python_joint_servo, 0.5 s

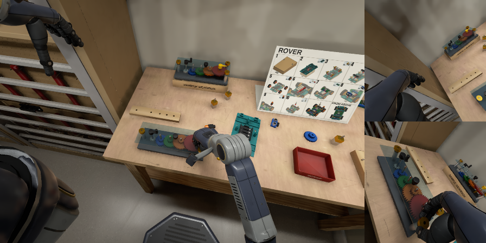R joints -50 5 21 108 2 -76 -6, 401 8 84, 0 -1 -100, 82 58 0, 16, tips 16 31 124, 23 61 125, 5 63 124, -10 42 56, -22 42 51. L joints 70 80 -31 105 75 -115 18, 406 374 434, 0 0 -100, -100 0 0, 96, tips 15 12 123, 21 -106 124, 4 -106 125, -13 -107 122, -28 -104 102. Torso joints 655. Base. Head 12 55. Camera 102 17 685, 56 12 -82, 21 -98 0
right.servo_j([-0.876, 0.092, 0.359, 1.890, 0.026, -1.335, -0.105])
right.gripper.move(0.016)
right.move_thumb(0.016, 0.031, 0.124)
right.move_index(0.023, 0.061, 0.125)
right.move_middle(0.005, 0.063, 0.124)
right.move_ring(-0.010, 0.042, 0.056)
right.move_little(-0.022, 0.042, 0.051)
left.servo_j([1.220, 1.393, -0.546, 1.833, 1.301, -2.011, 0.310])
left.gripper.move(0.096)
left.move_thumb(0.015, 0.012, 0.123)
left.move_index(0.021, -0.106, 0.124)
left.move_middle(0.004, -0.106, 0.125)
left.move_ring(-0.013, -0.107, 0.122)
left.move_little(-0.028, -0.104, 0.102)
torso.move(0.655)
base.move(0.000, 0.000, 0.000)
head.move(0.209, 0.961)

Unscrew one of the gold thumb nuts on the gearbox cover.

right.servo_j([-0.666, 0.316, 0.446, 1.662, 0.468, -1.685, -1.096])
right.gripper.move(0.001)
right.move_thumb(0.014, 0.049, 0.118)
right.move_index(0.022, 0.054, 0.122)
right.move_middle(0.005, 0.055, 0.121)
right.move_ring(-0.010, 0.043, 0.056)
right.move_little(-0.021, 0.041, 0.051)
left.servo_j([1.218, 1.393, -0.548, 1.831, 1.299, -2.009, 0.309])
head.move(0.208, 0.959)
